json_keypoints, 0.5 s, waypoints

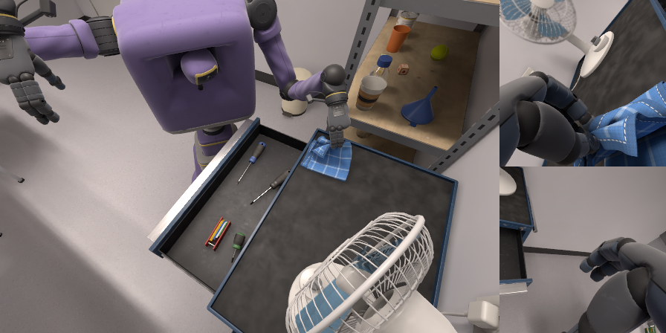R 438 -279 477, 0 0 -100, 100 0 0, 83, tips 17 -11 104, 26 92 107, 7 92 107. L 498 384 189, 38 13 -92, -89 32 -32, 0, tips 17 -32 106, 26 -46 108, 7 -46 108. Camera 903 47 772, -55 8 -83, 22 97 -6
{"right": {"points": [437.8, -279.3, 597.1, 386.7, -279.2, 477.0, 489.3, -279.3, 477.2], "thumb": [16.7, -10.8, 104.2], "index": [26.3, 91.8, 106.6], "middle": [7.2, 91.8, 106.6]}, "left": {"points": [452.2, 368.0, 298.6, 488.9, 387.4, 185.5, 506.7, 381.0, 192.0], "thumb": [17.0, -32.0, 106.3], "index": [26.3, -46.2, 107.9], "middle": [7.2, -46.2, 107.9]}}

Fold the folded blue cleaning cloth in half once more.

{"right": {"points": [438.6, -279.8, 596.5, 386.8, -280.1, 476.7, 489.4, -280.1, 476.3]}, "left": {"points": [441.2, 376.0, 282.0, 479.5, 393.8, 169.2, 497.4, 387.3, 176.0], "thumb": [18.8, -49.3, 100.1], "index": [26.3, -34.1, 101.9], "middle": [7.2, -38.1, 103.9]}}
